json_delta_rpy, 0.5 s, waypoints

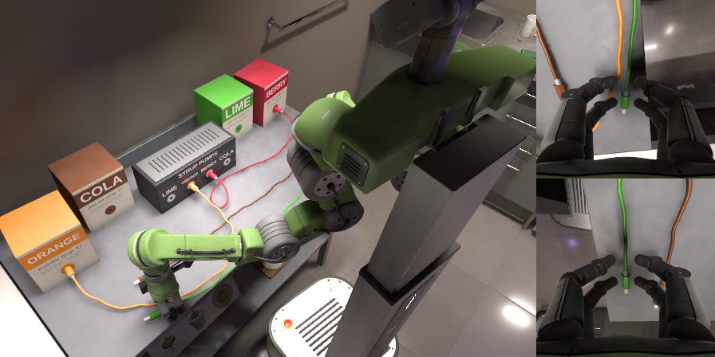R 344 -159 41, 0 -2 -100, 98 17 -1, 26, tips 19 -21 146, 18 20 146, -18 21 146, -18 -21 146. L 203 557 43, 0 2 -100, -100 3 0, 24, tips 19 20 146, 18 -20 146, -18 -20 146, -18 21 146. Base. Camera -302 657 1025, 52 -44 -73, -61 -79 4

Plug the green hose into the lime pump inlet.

{"right": {"position": {"x": 3.2, "y": -9.3, "z": -26.9}, "rotation": {"roll": 0.1, "pitch": 0.1, "yaw": -0.2}, "grip": 0.23, "thumb": {"thumb_x": 0.0, "thumb_y": -1.5, "thumb_z": 1.0}, "index": {"index_x": 0.0, "index_y": 2.3, "index_z": 0.9}, "middle": {"middle_x": 0.0, "middle_y": 2.3, "middle_z": 0.9}, "ring": {"ring_x": 0.0, "ring_y": -2.3, "ring_z": 0.9}}, "left": {"position": {"x": -13.1, "y": 10.5, "z": -21.2}, "rotation": {"roll": 0.0, "pitch": 0.1, "yaw": -4.1}, "thumb": {"thumb_x": 0.0, "thumb_y": 0.6, "thumb_z": 0.0}, "index": {"index_x": 0.0, "index_y": 0.1, "index_z": 0.0}, "middle": {"middle_x": 0.0, "middle_y": -1.0, "middle_z": 0.0}, "ring": {"ring_x": 0.0, "ring_y": -1.6, "ring_z": -0.8}}, "base": {"forward": 0.1, "left": 0.3, "turn_left": 0.0}}
